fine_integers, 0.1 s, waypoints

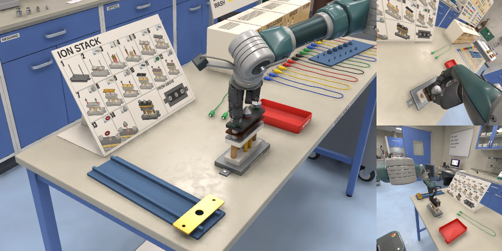R 456 -326 145, -1 1 -100, 38 -92 -1, 18, tips 16 28 125, 24 62 125, 6 61 125, -10 42 56, -22 42 51. Base. Camera 168 528 636, 38 -78 -50, -90 -44 0
45589,-32556,14506,-30710,-6121,61,1809,1622,2816,12466,2389,6154,12539,580,6095,12502,-1007,4223,5621,-2173,4161,5119,0,0,0

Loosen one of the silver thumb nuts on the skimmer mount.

45501,-32376,14506,-26722,-16498,-121,309,1419,4301,12068,2233,5497,12375,579,5397,12283,-1007,4323,5521,-2107,4073,5187,-46,64,0
